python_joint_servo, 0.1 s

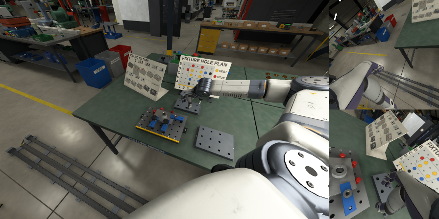R joints 93 80 -111 111 52 -49 57, 522 -411 990, -1 0 -100, 99 -16 -1, 52, tips 14 13 125, 24 80 125, 7 81 126, -10 40 66, -21 39 59. L joints -7 75 45 119 80 -95 18, 412 464 1216, 0 0 -100, -100 0 0, 96, tips 15 12 123, 21 -106 124, 4 -106 125, -13 -107 122, -28 -104 102. Torso joints 781. Base. Head -28 47. Camera 121 -37 1493, 61 -32 -73, -47 -88 0
right.servo_j([1.626, 1.393, -1.932, 1.944, 0.915, -0.856, 1.001])
right.gripper.move(0.052)
right.move_thumb(0.014, 0.013, 0.125)
right.move_index(0.024, 0.080, 0.125)
right.move_middle(0.007, 0.081, 0.126)
right.move_ring(-0.010, 0.040, 0.066)
right.move_little(-0.021, 0.039, 0.059)
left.servo_j([-0.124, 1.305, 0.785, 2.072, 1.403, -1.658, 0.307])
left.gripper.move(0.096)
left.move_thumb(0.015, 0.012, 0.123)
left.move_index(0.021, -0.106, 0.124)
left.move_middle(0.004, -0.106, 0.125)
left.move_ring(-0.013, -0.107, 0.122)
left.move_little(-0.028, -0.104, 0.102)
torso.move(0.781)
base.move(0.000, 0.000, 0.000)
head.move(-0.485, 0.813)

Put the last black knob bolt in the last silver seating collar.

right.servo_j([1.625, 1.432, -1.919, 1.756, 1.176, -0.708, 0.579])
right.move_thumb(0.014, 0.012, 0.125)
right.move_index(0.024, 0.081, 0.125)
left.servo_j([-0.125, 1.306, 0.783, 2.070, 1.403, -1.657, 0.306])
